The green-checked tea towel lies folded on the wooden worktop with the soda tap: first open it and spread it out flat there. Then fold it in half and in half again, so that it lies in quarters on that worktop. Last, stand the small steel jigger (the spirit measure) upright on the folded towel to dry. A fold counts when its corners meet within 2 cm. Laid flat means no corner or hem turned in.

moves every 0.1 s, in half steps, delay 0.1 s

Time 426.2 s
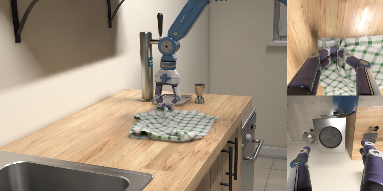C513 R593499740500600499458499409126t500425646i512574647m488574647e672431703 L515597618492600503592509461000t500516644i512498645m488499645e576477596

L511506491
L515508488
L516506487
L517504485
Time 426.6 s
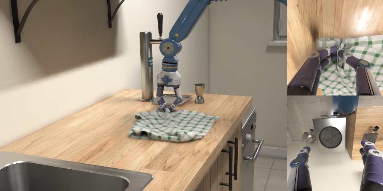C513 R593499740500600499458499409126t500425646i512574647m488574647e672431703 L517598617492600504592509461000t500516644i512498645m488499645e576477596

L520502485
L519500486
L516500487
hold
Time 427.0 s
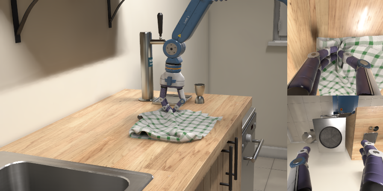C513 R593499740500600499458499409126t500425646i512574647m488574647e672431703 L520599615492600504592509461000t500516644i512498645m488499645e576476594

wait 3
Lt500482492i500513493m500512493
Lt500492497i500500498m500499498
L504500493t500503501i500485501m500484501
Lt500508501i500481501m500482501
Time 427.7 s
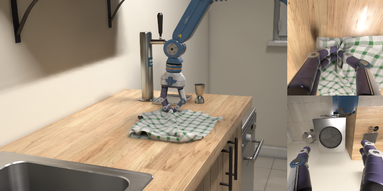C513 R593499740500600499458499409126t500425646i512574647m488574647e672431703 L520599615492600504592509461000t500515644i512497646m488499645e576475594

Lt500510502i500480501m500479501
Li500489501m500488501
Lt500503501i500496501m500495501
hold
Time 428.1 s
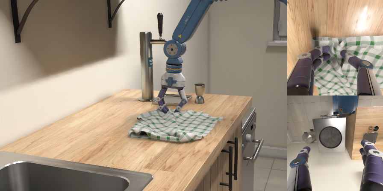C513 R593499740500600499458499409126t500425646i512574647m488574647e672431703 L520600615492600504592509461027t500523645i512478646m488478646e576476594

Li500501500
L503498495
L502500497
L501500496
L498500496
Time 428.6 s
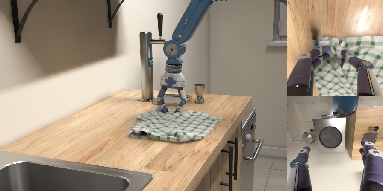C513 R593499740500600499458499409126t500425646i512574647m488574647e672431703 L520600615492600503592508461028t500523646i512478647m488478647e576476594

L497500498
L497500498
L497502498
L497500498
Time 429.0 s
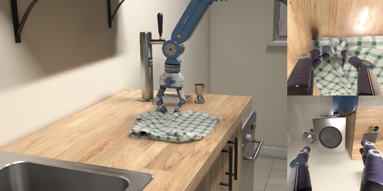C513 R594499740500600499458499409126t500425646i512574647m488574647e672431703 L519600616492600503592508461028t500524646i512478647m488478647e576477594

L497500498498500499500
L495502497t500499500
L497500498498500499500
L498500496m500499499
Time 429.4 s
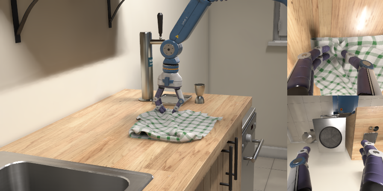C513 R594499740500600499458499409126t500425646i512574647m488574647e672431703 L518600616493600503592507461028t500524646i512478647m488478647e575478595

Lt500499499i500499500
hold
L503500495m500499500
Lm500500501
Li500500501m500499500
Lt500497500i500503500m500502500
L503492495498498499500t500498500i500502500m500501500
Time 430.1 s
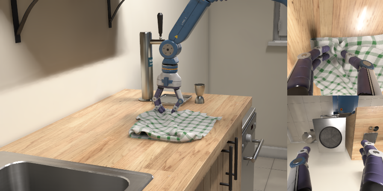C513 R594499740500600499458499409126t500425646i512574647m488574647e672431703 L517600616494600503592507461028t500523645i512478646m488478646e575478596

L503482495t500501500i500498499m500498500
L503468492t500506501i500494500m500494501
L502458489499496502500t500508500i500492500m500493500
L493456478499490502500t500506500
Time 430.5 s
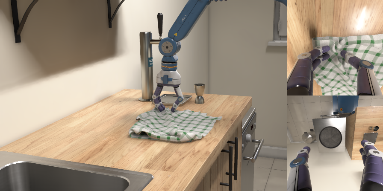C513 R593499740500600499458499409126t500425646i512574647m488574647e672431703 L517597616494600502592506461029t500523645i512478646m488477646e576476595

L481458463501482503500t500503500
L471460447501472503500m500499500
L464464435501464503500
L460466430499462502500
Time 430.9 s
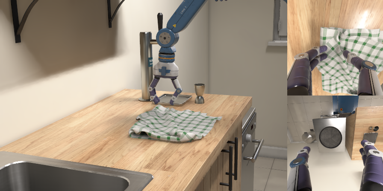C513 R594499740500600499458499409126t500425646i512574647m488574647e672431703 L513588610492600502596508473040t500529645i512472646m488472646e577472589

L459464429499460502500
L466466436498464503500
L472470445498468503500
L482478462498478503500
